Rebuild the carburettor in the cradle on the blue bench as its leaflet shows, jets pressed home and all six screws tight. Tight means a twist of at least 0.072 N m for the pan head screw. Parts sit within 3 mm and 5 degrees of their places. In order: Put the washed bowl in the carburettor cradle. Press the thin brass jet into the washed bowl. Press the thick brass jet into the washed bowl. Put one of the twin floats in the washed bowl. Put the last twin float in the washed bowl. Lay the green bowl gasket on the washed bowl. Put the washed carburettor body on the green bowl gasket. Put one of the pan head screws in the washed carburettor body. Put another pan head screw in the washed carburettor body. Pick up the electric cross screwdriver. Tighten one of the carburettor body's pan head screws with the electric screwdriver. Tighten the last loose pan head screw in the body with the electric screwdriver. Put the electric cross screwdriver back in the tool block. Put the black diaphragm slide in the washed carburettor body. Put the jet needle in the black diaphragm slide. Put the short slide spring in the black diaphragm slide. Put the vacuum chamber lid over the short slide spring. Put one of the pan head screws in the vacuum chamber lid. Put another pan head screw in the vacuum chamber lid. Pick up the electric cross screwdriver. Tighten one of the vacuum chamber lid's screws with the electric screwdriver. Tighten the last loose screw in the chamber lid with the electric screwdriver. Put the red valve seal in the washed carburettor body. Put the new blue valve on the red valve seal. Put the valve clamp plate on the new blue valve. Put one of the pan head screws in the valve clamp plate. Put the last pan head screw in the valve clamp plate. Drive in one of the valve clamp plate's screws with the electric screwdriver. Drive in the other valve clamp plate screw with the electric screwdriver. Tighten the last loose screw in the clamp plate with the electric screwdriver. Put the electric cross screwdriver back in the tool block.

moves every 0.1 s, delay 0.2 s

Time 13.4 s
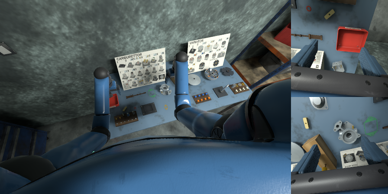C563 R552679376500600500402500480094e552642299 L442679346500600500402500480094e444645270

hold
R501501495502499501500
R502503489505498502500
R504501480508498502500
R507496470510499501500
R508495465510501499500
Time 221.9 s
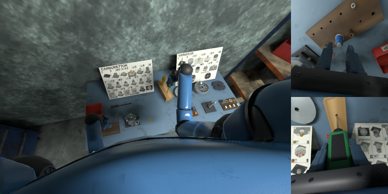C563 R548677373486595530409500458046e552649280 L429715301507599512416500554032e451650219

R491494494500500501500
R481490487500499502500
R473489481500497503500
R466489477500496504500
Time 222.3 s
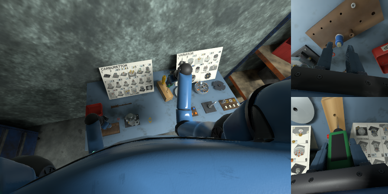C563 R544675370485594529409499458046e551649278 L429715301507599512416500554032e451650219

R461490472499496505500
R457491470499496506500
R456490471500496505500
R456490472500495505500
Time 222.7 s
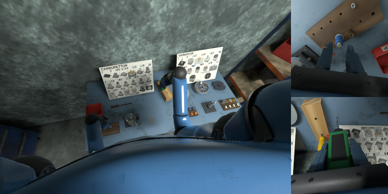C563 R527671358476593528413492452046e550651271 L429715301507599512416500554032e451650219

R456489471500495505500
R455488470500496504500
R455488469500497502500
R455487470500498502500
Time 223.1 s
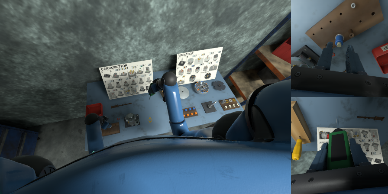C563 R510667347470592526416488447046e549651265 L429715301507599512416500554032e451650219

R456488471500498501500
R457489471500498499500
R457490471500499498500
R457492471500500497500
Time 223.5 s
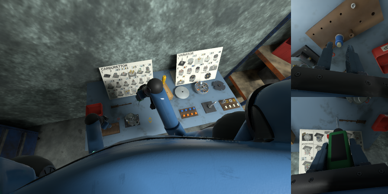C563 R490662334468591525418487444046e548652263 L429715301507599512416500554032e451650219

R459496469500500495500
R462499469501501494500
R469503472501502494500
R476506478500501495500
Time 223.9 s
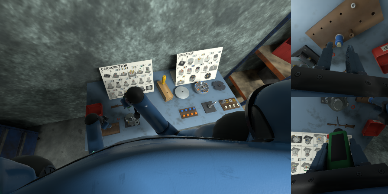C563 R470660318476593527417495445046e538650266 L429715301507599512416500554032e451650219

R485510487500501497500
R494512494500501498500
R499508498
hold
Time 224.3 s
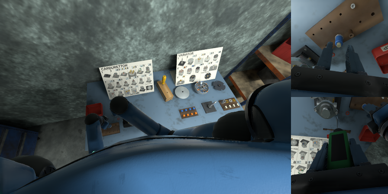C563 R462665312483595528415500447046e535650266 L429715301507599512416500554032e452650219

hold
hold
R502499498
R503501498
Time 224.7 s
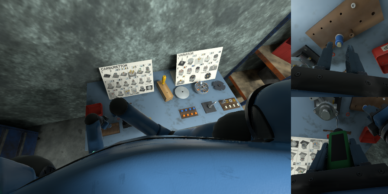C563 R462665312483595527415500447046e535650265 L429715301507599512416500554032e451650219

R503502498
R502502499
R500502500
R500502500
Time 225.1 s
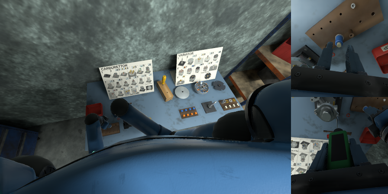C563 R463666311483595527415500447046e536650265 L429715301507599512416500554032e451650219

R500502499
R500503499
R501503499
R501504499
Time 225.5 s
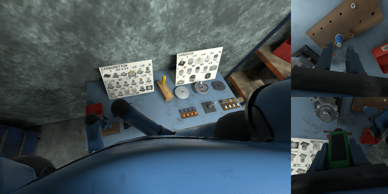C563 R463668311483594528415500447046e537650264 L429715301507599512416500554032e452650219

R501506499
R501508499
hold
L499500501
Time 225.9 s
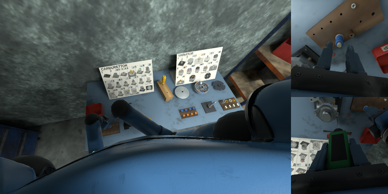C563 R463668311482594529415500447046e537650265 L429715302507599512416500554032e451650220

R500508500
hold
hold
hold
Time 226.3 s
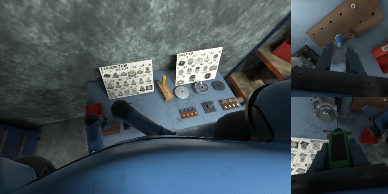C563 R463668311482594529415500447046e537650264 L429715302507599512416500554032e451650220

R502508500
hold
hold
R501508500
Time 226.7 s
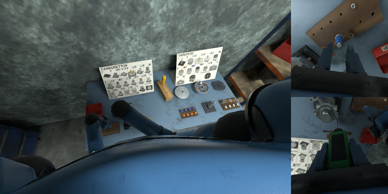C563 R463668311482594529415500447046e537651264 L429715302507599512416500554032e451650220

hold
hold
hold
hold
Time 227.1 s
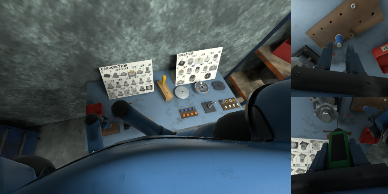C563 R463669311482594529415500447046e537651264 L429715302507599512416500554032e451650220

R501507500
hold
hold
hold
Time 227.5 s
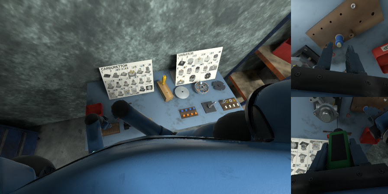C563 R463669311482594528415500447046e537651264 L429715302507599512416500554032e451650220

R502507500
hold
R501507500
R501507500
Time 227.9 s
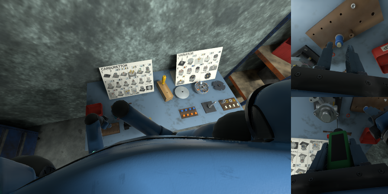C563 R463669311482594528415500447046e538651264 L429715302507599512416500554032e451650220

hold
R501507500
hold
R501507500
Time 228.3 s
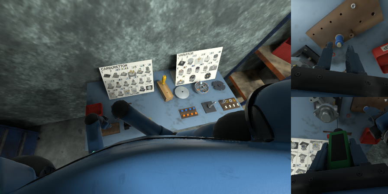C563 R463669311482594528415500447046e538651264 L429715302507599512416500554032e451650220

hold
hold
hold
hold
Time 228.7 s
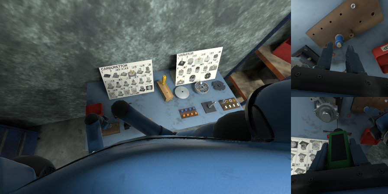C563 R463669311482594529416501445046e537651264 L429715302507599512416500554032e451650220

hold
R501504500499500500500
R501501500499496500500
R501500500499491500500
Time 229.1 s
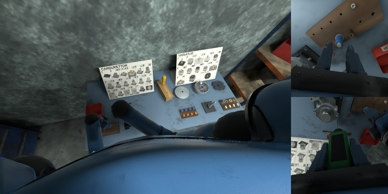C563 R463669311482594528417501444046e537651264 L429715302507599512416500554032e451650220

R501499500499488500500
R500497500499492500500
R500495499
R500493499
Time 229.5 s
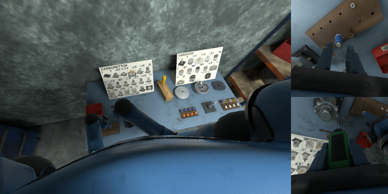C563 R463669311478594524426500433046e539651264 L429715301507599512416500554032e451650219

R500492499
R502488501501500501500
R505484503502500503500
R510482505503501506500
